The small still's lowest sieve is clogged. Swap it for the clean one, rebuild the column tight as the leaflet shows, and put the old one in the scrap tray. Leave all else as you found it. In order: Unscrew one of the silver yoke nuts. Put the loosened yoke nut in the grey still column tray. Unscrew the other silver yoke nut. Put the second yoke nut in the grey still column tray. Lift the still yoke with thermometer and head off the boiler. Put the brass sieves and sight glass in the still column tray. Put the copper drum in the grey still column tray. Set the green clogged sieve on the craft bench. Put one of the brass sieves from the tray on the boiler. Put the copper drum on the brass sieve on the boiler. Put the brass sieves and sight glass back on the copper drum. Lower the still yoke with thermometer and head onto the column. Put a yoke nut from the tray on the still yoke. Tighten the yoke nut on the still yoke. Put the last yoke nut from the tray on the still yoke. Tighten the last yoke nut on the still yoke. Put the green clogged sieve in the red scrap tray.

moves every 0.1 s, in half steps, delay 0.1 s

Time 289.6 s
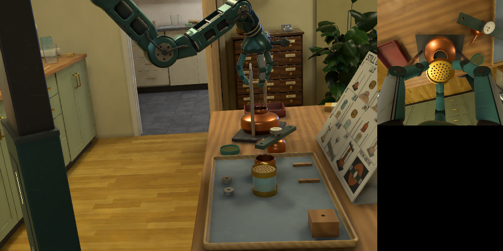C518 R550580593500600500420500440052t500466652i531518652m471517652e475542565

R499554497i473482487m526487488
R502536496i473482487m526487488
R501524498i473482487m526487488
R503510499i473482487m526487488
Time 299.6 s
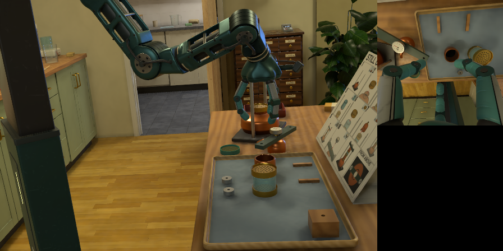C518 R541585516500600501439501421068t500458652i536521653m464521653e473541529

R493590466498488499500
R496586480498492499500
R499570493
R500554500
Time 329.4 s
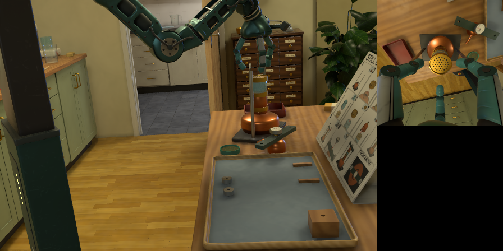C518 R550561594500600500420500440071t500456652i538522652m462522652e481537567

R502438495t500504500i494496499m506497500
R503440473500504500500i499499500m500500501
R506454448500510500500t500502500i498499500m503499500
R510476423499514502500t500508499i492495498m508495498
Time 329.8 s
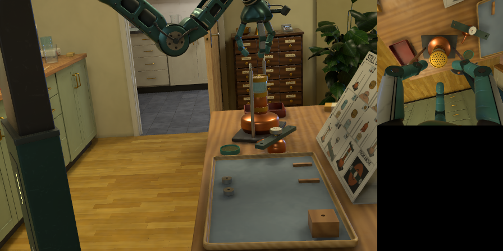C518 R551549586501600500417501444057t500463652i532518652m468519652e486533566

R515494408499516502500t500501500i499499500m502499500
R516500402500518500500t500501500i498499500m502499500
R517502404500518500500t500499501i502501501m498501501
R513514412500518500500
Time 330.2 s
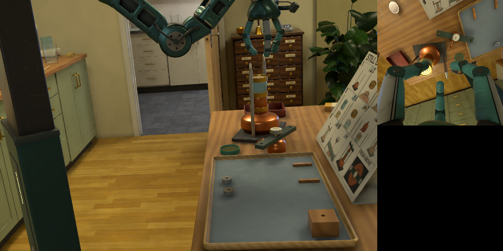C518 R554549566500600500411500455051t500465652i529517652m471517652e488533556

R511530422500518500500
R506556437500514500500
R504574451498512499500
R503588464498510499500
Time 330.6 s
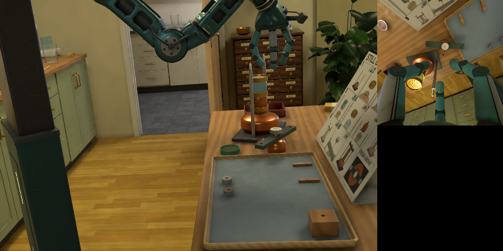C518 R556559555500600501407500463052t500466653i529517652m470517652e484537550

R504592471498510499500
R503596484
R500596491
R497594497
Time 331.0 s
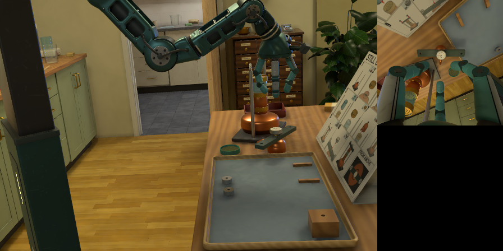C518 R556578551500600500406500467052t500466653i529517652m470517652e477542549

R496590498
R498574499
R499554502
R501534503
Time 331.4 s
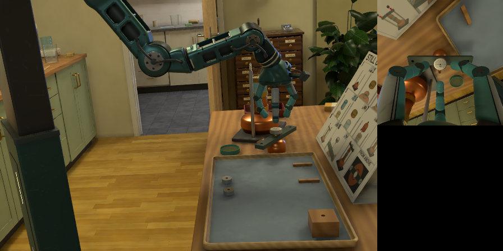C518 R556595551500600500406500467052t500466653i529517652m470517652e474544549

R499524502
R499512502
hold
hold
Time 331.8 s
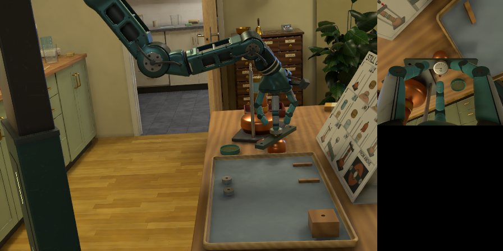C518 R556597551500600500406500467052t500466653i529517652m470517652e473544549

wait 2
R498502499t500501500i499500500m501499500
R498504499t500506498i493496498m507496498
R498508499t500502500i499499500m502499500
R498512499t500505499i495497499m506497499
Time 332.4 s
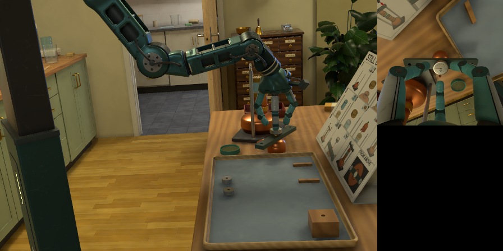C518 R555599551500600500406500467044t500469652i526515651m474515652e473545549

R498514499t500511497i488493496m513493496
R500514500t500499501i501501501m499501501
R500514500
R500512500t500493502i508505503
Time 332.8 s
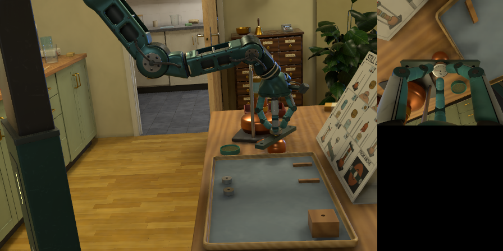C518 R555601551500600500406500467038t500471652i523513651m477513652e473545549

R500510500i506503502
R500506500i502501500
hold
hold
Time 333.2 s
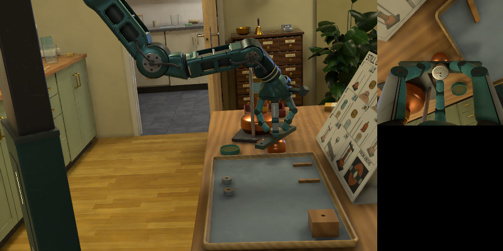C518 R555603551500600500406500467046t500469652i528516652m473515653e472545549

hold
Rt500505500i496498500m505497500
hold
Rt500505500
Rt500505500i496498500m505497500
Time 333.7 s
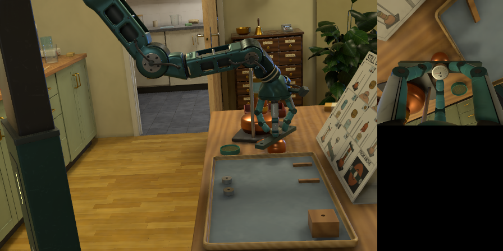C518 R555603551500600500406500467038t500473652i525514652m477513653e472545549

Rt500505500i496498500m505497500
R500500500t500499500i496498500
Rt500502499i499499499m502499499
Rt500511496i488493495m512493494
Rt500520492i478487488m522487487
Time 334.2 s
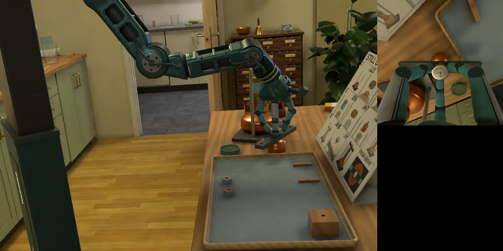C518 R555603551500600500406500467032t500475652i522513652m481511653e473545549

Rt500525488i471483482m529483481
hold
Ri472484483m527484482
hold
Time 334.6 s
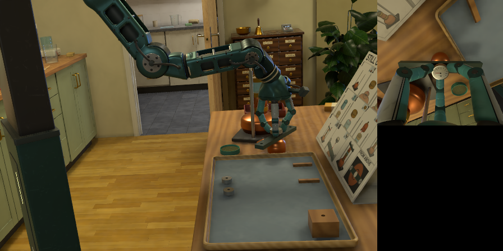C518 R555603551500600500406500467029t500477652i521512652m482510652e472545549

hold
R500498500
R500494500
R500492500
R500490500
R500490500
R500490500
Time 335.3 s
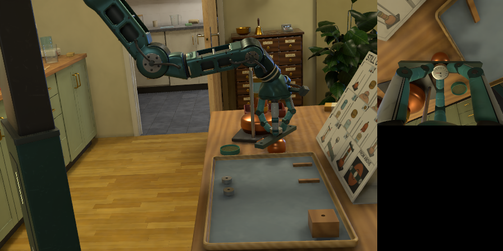C518 R555602551500600500406500467029t500477652i521512652m482510652e472545549

R500490500
hold
R500492500
hold
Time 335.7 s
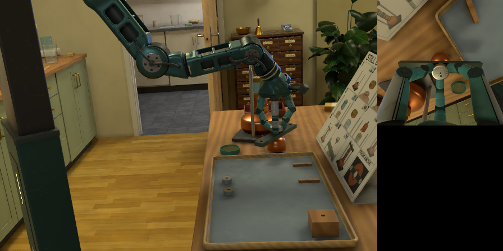C518 R555601551500600500406500467029t500477652i521512652m482510652e472545549

hold
hold
R498490499
R498480499
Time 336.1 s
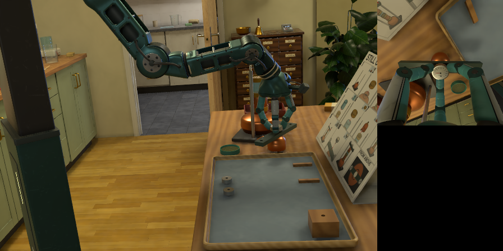C518 R555599550500600500406500467029t500477652i521512652m482510652e473545549

R500466500
R499456502
R499448502i473483483
R497444501i473483483
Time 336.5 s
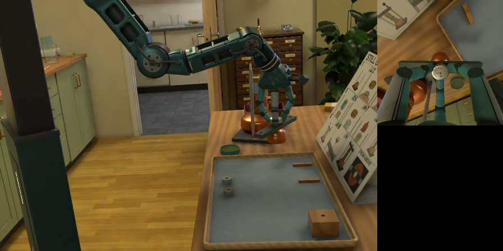C518 R555592551501600500406500467029t500477652i521512652m482510652e473544549

R498440499i473483483
R498438499i473483483
R498438499i473483483
R499438502i473483483
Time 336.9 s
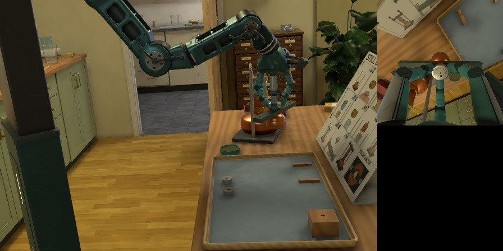C518 R555580551501600500406501467029t500477652i521512652m482510652e475543549

R499438502i473483483
R499436502i473482483
R499436502i473482483
R501438503i473482483
